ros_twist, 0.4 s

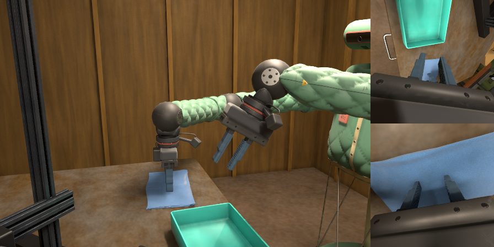R 944 204 844, 1 0 -100, 12 99 0, 50. L 853 451 993, 50 -7 -86, 85 -12 50, 28. Camera 1083 1115 1240, -20 -95 -22, -98 21 -2

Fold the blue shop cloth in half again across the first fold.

right_twist: {linear: {x: 0.001, y: -0.002, z: 0.019}, angular: {x: 0.00, y: 0.00, z: 0.00}}
right_gripper: {position: 0.050}
left_twist: {linear: {x: 0.000, y: 0.000, z: 0.000}, angular: {x: 0.00, y: 0.00, z: 0.00}}
left_gripper: {position: 0.028}
